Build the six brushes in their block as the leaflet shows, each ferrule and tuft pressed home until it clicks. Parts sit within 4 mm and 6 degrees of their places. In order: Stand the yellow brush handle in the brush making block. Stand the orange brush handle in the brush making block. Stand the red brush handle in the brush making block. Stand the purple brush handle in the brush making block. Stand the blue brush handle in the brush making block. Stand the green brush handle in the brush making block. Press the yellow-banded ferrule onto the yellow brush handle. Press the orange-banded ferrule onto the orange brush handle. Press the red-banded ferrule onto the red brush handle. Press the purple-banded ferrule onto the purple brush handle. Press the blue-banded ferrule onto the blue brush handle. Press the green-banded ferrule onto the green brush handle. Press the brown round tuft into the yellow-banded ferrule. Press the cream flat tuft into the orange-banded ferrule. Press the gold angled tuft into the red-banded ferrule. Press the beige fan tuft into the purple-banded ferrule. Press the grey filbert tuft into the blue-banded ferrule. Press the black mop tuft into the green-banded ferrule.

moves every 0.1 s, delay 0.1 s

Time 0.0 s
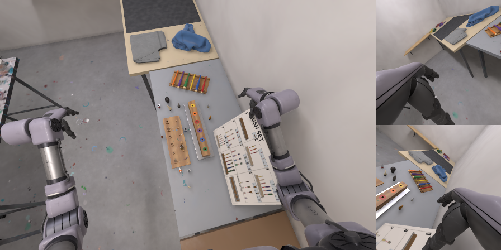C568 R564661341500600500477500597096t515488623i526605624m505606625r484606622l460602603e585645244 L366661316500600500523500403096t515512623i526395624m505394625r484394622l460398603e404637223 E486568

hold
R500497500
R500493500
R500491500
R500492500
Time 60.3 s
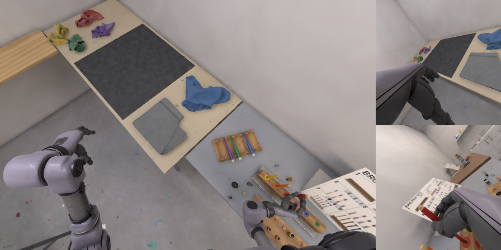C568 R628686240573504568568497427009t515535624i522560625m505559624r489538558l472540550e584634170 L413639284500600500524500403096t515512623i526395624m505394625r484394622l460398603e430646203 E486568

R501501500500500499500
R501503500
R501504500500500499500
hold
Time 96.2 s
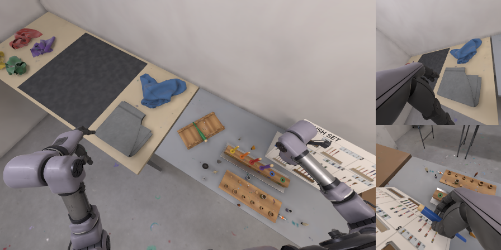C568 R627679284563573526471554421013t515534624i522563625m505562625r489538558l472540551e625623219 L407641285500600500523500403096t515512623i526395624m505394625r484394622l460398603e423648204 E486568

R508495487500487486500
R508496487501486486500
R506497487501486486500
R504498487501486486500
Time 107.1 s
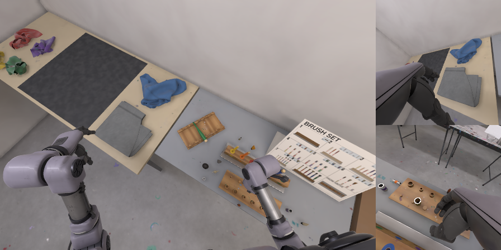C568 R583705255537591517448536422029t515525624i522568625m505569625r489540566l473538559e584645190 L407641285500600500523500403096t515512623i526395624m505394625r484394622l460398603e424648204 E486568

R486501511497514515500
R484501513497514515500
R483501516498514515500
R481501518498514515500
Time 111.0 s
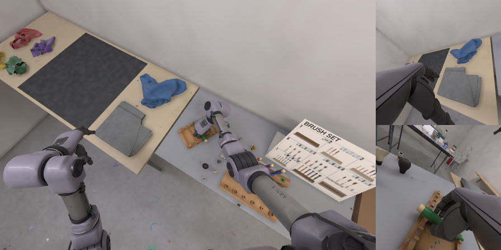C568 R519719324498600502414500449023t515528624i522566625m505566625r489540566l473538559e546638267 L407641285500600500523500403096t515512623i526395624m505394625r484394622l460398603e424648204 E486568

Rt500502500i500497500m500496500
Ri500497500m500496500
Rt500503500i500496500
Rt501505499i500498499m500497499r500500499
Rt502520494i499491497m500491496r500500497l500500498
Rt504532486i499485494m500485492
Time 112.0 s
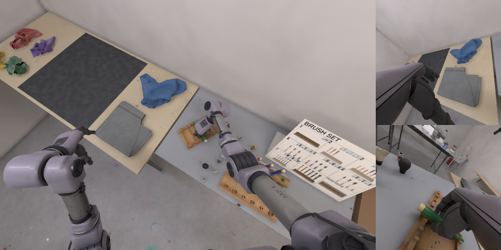C568 R519719324498600502414500449015t515533623i522563625m505561625r489540562l473538556e546638267 L407641285500600500523500403096t515512623i526395624m505394625r484394622l460398603e424648204 E486568

R500498500t503525490i499486495m500486494r500500497l500500498
R500494500t503523491i499487496m500487494l500501498
R500489500t503521492i499488496m500488494r500501497l500501498
R500486500t503519493i499489497m500489495l500501498
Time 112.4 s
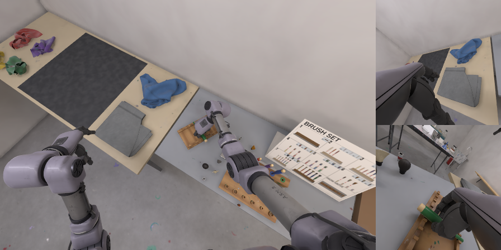C568 R519718324498600502414500449015t515532624i522563625m505561625r489540559l473538554e547638266 L407641285500600500523500403096t515512623i526395624m505394625r484394622l460398603e424648204 E486568

R500485500t502518494l500501498
R500488500i499490497m500490496r500501499
R500492500t502518494l500501499
Rt502517494m500491496r500502499
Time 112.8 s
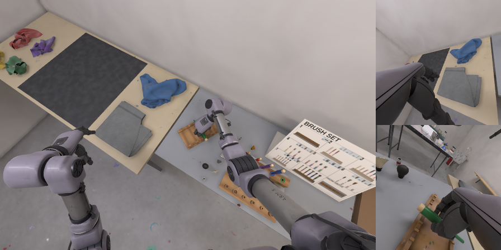C568 R520712324498600503414500449015t515532624i522563625m505561625r488541557l472539551e547640263 L407641285500600500523500403096t515512623i526395624m505394625r484394622l460398603e424648204 E486568

hold
Rt502518494
Rt502519494i499490497m500490496
Rr500496502
hold
Rr500496502
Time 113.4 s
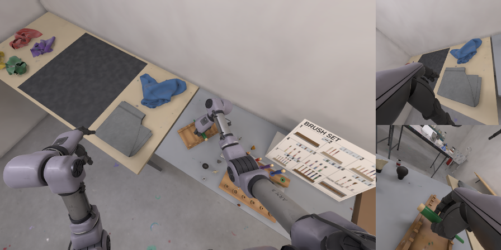C568 R520711324498600502414500449015t515531624i522563625m505561625r488542556l472540551e547640263 L407641285500600500523500403096t515512623i526395624m505394625r484394622l460398603e424648204 E486568

Rr500497501
Rr500498501
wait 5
R508496500507499498500
R516492499514499496500
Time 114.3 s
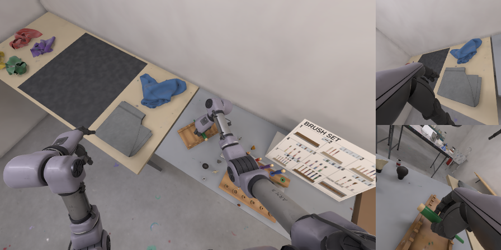C568 R520711324498600502414500449015t515531624i522563625m505561625r489537559l472540551e547640263 L407641285500600500523500403096t515512623i526395624m505394625r484394622l460398603e424648204 E486568

R525488498517499493500
R531485499517499491500
R536481500517499489500
R539481499516500488500
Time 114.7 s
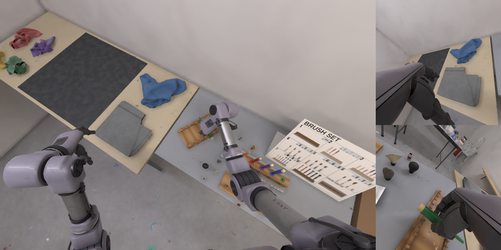C568 R529706325507597524416519450015t515532624i522563625m505561625r489537559l472540551e551647250 L407641285500600500523500403096t515512623i526395624m505394625r484394622l460398603e423648204 E486568

R543479497515500486500
R544478497513500485500
R545477496512500484500
R546478495511500483500
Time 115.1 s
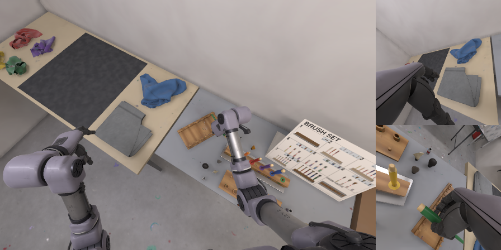C568 R547697325524586544422544456015t515532624i522563625m505561625r489537559l472540551e557651239 L407641285500600500523500403096t515512623i526395624m505394625r484394622l460398603e423648204 E486568

R546478493510501482500
R547477492508501481500
R545478490507501481500
R543480489506501480500
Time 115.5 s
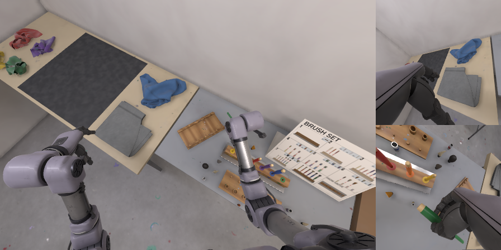C568 R567687322544571555436568465015t515532624i522563625m505561625r489537559l472540551e564652230 L407641285500600500523500403096t515512623i526395624m505394625r484394622l460398603e423648204 E486568

R541481487505501480500
R540481486504501480500
R538482484502500480500
R536483482501500479500
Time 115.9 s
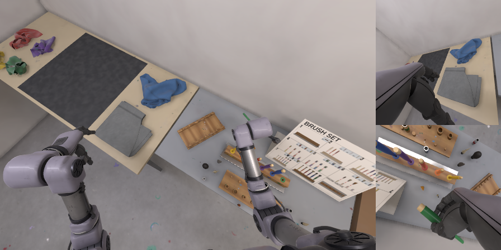C568 R586677317562551560457585471015t515532624i522563625m505561625r489537559l472540551e570653223 L407641285500600500523500403096t515512623i526395624m505394625r484394622l460398603e424648204 E486568

R533484480500500479500
R531486479500500480500
R529487479498499480500
R528488478497498480500
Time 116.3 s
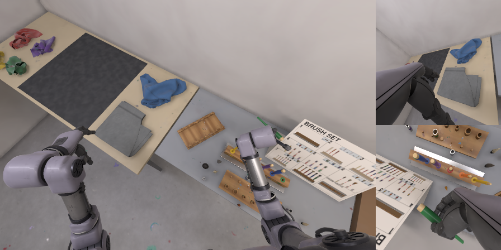C568 R600670309573531561484594471015t515532624i522563625m505561625r489537559l472540551e575652215 L407641285500600500523500403096t515512623i526395624m505394625r484394622l460398603e423648204 E486568

R525491477496498480500
R522493476495498480500
R520494475494498481500
R518495476493497482500
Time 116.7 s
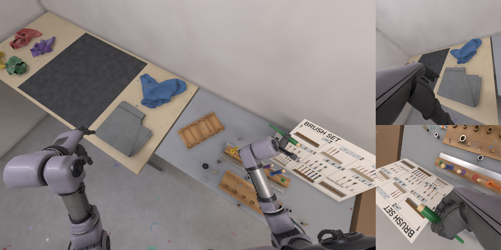C568 R611665299578513562512593466015t515532624i522563625m505561625r489537559l472540551e581649205 L407641285500600500523500403096t515512623i526395624m505394625r484394622l460398603e423648204 E486568

R517497476492496482500
R515498475491496482500
R512500475490496483500
R510501475490496483500
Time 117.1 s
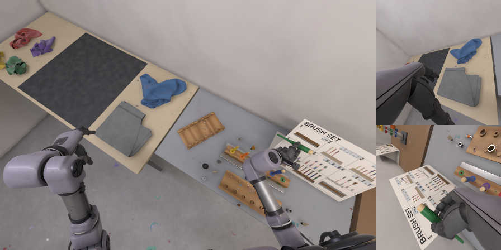C568 R618663289576500565537582457015t515532624i522563625m505561625r489537559l472540551e586646195 L407641285500600500523500403096t515512623i526395624m505394625r484394622l460398603e423648204 E486568

R509502475489495484500
R508503475489495485500
R507506474488495485500
R505507475488495485500
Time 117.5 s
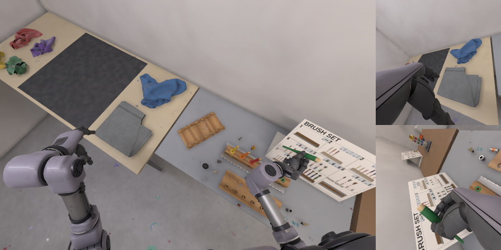C568 R622663279570494571558564449015t515532624i522563625m505561625r489537559l472540551e589641185 L407641285500600500523500403096t515512623i526395624m505394625r484394622l460398603e424648204 E486568

R504509475487494486500
R503511475486494487500
R501513476486495487500
R500516478486495487500
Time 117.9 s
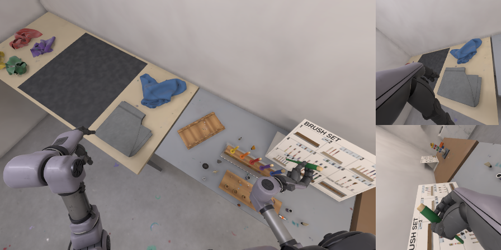C568 R624667269563494578573540444015t515532624i522563625m505561625r489537559l472540551e590635176 L407641285500600500523500403096t515512623i526395624m505394625r484394622l460398603e424648204 E486568

R499520480486495488500
R499523481485495488500
R499527485485495489500
R499531489486495490500
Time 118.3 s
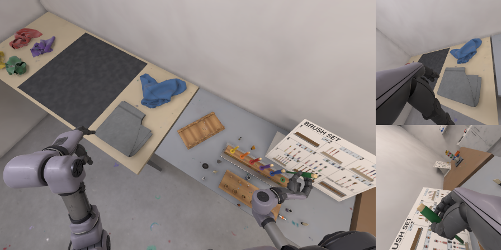C568 R623675260556500583582514444015t515532624i522563625m505561625r489537559l472540551e589633171 L407641285500600500523500403096t515512623i526395624m505394625r484394622l460398603e424648204 E486568

R499527494490497494500
R500521498494499497500
R500511500
hold
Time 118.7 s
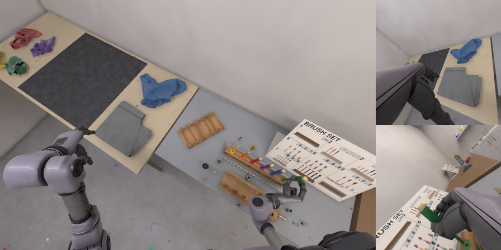C568 R622686257553507585585497447015t515532624i522563625m505561625r489537559l472540551e586635173 L407641285500600500523500403096t515512623i526395624m505394625r484394622l460398603e424648204 E486568

hold
hold
R500501500500500499500
R500503500
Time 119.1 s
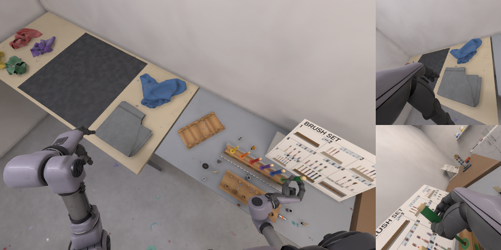C568 R622687257553508584585497447015t515532624i522563625m505561625r489537559l472540551e586636174 L407641285500600500523500403096t515512623i526395624m505394625r484394622l460398603e424648204 E486568

R500505500
R500504500
hold
R500501500
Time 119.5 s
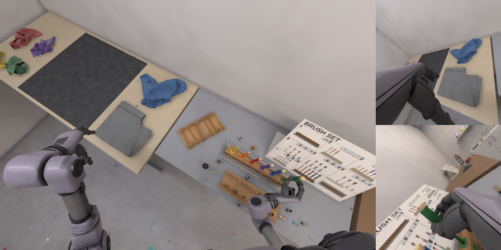C568 R622689257553507584585496447015t515532624i522563625m505561625r489537559l472540551e585636175 L407641285500600500523500403096t515512623i526395624m505394625r484394622l460398603e424648204 E486568

R500501500
R500501500
R500501500
R500502500
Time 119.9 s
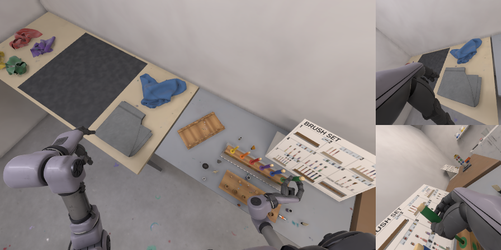C568 R622689257553507584585496447015t515532624i522563625m505561625r489537559l472540551e585637175 L407641285500600500523500403096t515512623i526395624m505394625r484394622l460398603e424648204 E486568

hold
R500502500
R500503500
R500505500
